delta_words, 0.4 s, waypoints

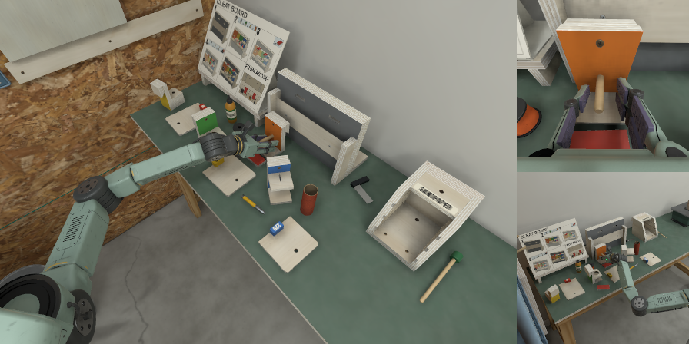R 12 735 712, 67 49 56, 64 -1 -77, 45. Base. Camera 784, -2 79 62, 100 3 0

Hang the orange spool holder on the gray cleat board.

R left 4 up 3 away 2 tipnear 9 cw 1 tipleft 11
